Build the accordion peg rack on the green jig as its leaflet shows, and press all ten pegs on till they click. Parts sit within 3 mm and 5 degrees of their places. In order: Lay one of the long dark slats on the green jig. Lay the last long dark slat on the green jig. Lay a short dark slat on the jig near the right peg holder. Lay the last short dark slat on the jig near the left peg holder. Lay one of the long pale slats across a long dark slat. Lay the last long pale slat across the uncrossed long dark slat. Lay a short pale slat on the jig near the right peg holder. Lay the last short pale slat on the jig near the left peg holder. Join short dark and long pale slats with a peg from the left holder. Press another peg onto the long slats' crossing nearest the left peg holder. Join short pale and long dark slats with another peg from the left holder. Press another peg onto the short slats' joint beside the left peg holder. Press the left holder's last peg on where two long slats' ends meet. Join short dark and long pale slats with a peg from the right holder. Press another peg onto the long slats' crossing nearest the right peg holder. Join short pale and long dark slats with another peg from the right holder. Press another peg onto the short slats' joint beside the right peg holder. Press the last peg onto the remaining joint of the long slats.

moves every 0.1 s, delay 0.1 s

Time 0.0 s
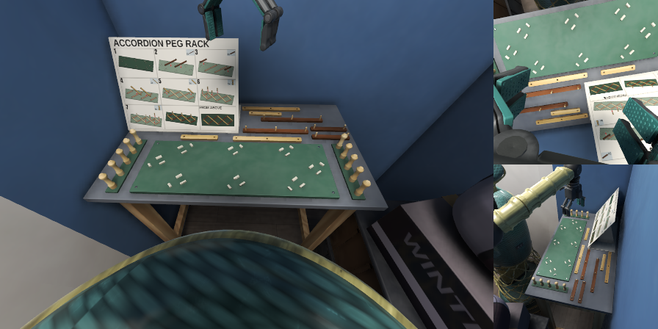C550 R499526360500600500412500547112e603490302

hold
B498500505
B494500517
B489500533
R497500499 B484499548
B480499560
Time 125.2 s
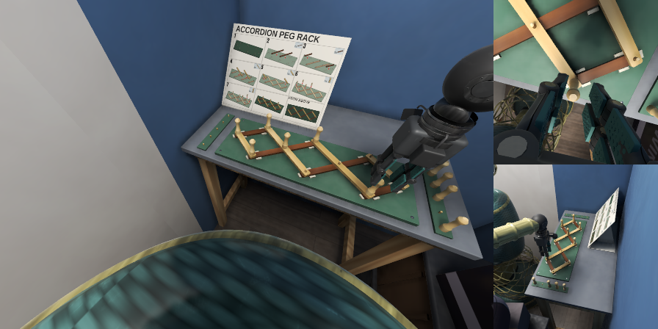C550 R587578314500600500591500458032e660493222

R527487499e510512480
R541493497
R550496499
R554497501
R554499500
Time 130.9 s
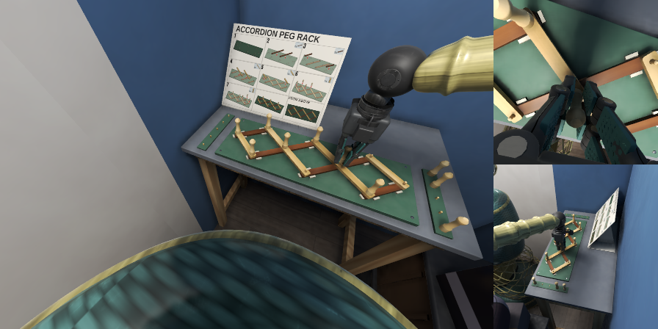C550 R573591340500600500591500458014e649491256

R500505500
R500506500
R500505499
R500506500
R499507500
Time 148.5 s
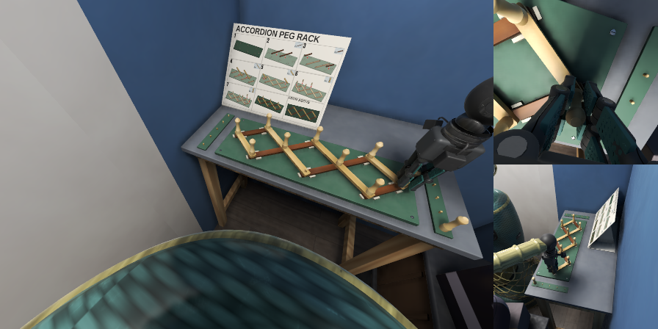C550 R612594322500600500591500458014e670510220

hold
R499500501
R499500501500500500518
hold
hold
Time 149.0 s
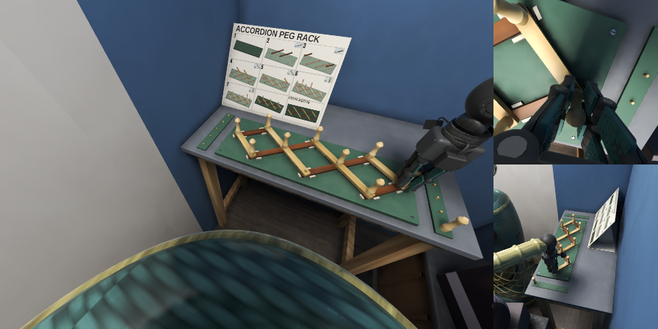C550 R612594322500600500591500458032e670510220

hold
R500496500
R499488500
R499479499
R498471499
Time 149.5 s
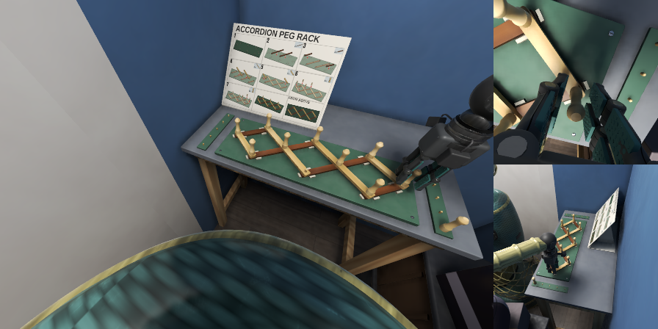C550 R612589322500600500591500458032e669508218

R499469495
R501474486
R504482474
R509489461
R513494454
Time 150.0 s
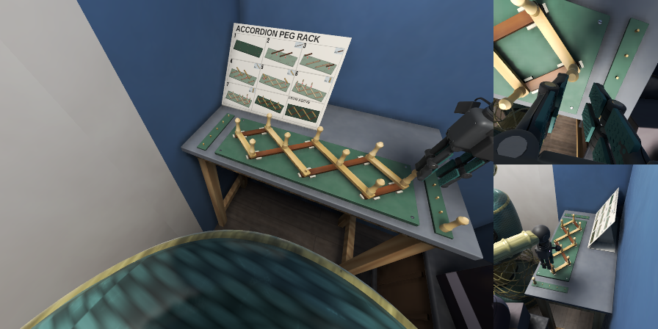C550 R615577308500600501591501458032e670509205

R518500453e511536450
R519506460
R518514471
R514517481
R508517491
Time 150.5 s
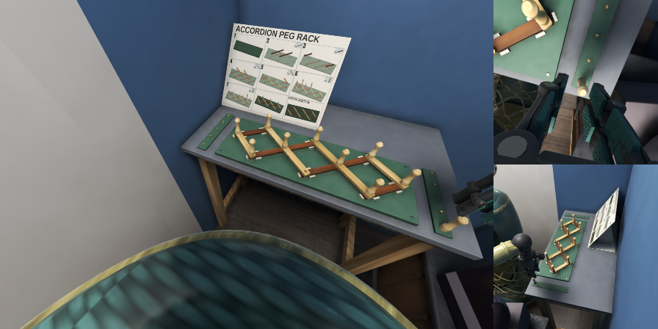C550 R623582293499600501591501458032e674527183

R503513497
hold
hold
hold
R500500500
R500503500
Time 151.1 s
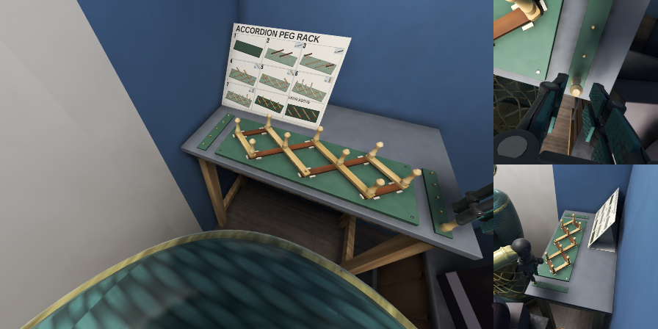C550 R624585292500600500591500458032e675529183

R500508501
R500514502
R500520502
R500522501
R499522501
